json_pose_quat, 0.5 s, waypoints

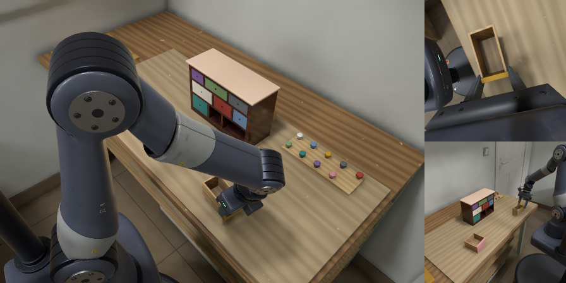R 389 -14 76, -2 34 -94, 100 5 0, 53. Base. Camera 116 -354 747, 37 59 -72, 85 -52 1
{"arm": {"position": [0.389, -0.014, 0.076], "rotation": [0.124, -0.680, -0.713, -0.119], "gripper": 0.053}, "base": [0.000, 0.000, 0.000]}

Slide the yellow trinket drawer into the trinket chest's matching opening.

{"arm": {"position": [0.394, 0.121, 0.083], "rotation": [0.080, -0.872, -0.457, -0.155], "gripper": 0.043}}
